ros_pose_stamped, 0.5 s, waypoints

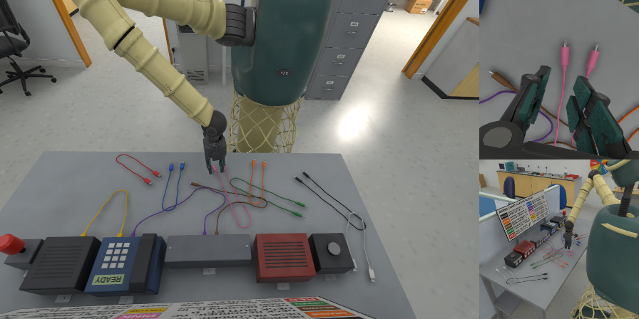R 473 -273 888, 0 0 -100, -18 98 0, 34. Base. Camera 1024 -234 1593, -64 7 -77, 3 100 6
pose: {position: {x: 0.4733, y: -0.2733, z: 0.8877}, orientation: {x: -0.093, y: 0.996, z: -0.001, w: 0.000}}
gripper: {position: 0.0341}
base: {forward: 0.0000, left: 0.0000, turn_left: 0.000}

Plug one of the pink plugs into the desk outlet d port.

pose: {position: {x: 0.4551, y: -0.2718, z: 0.8708}, orientation: {x: -0.230, y: 0.973, z: -0.002, w: -0.002}}
gripper: {position: 0.0300}
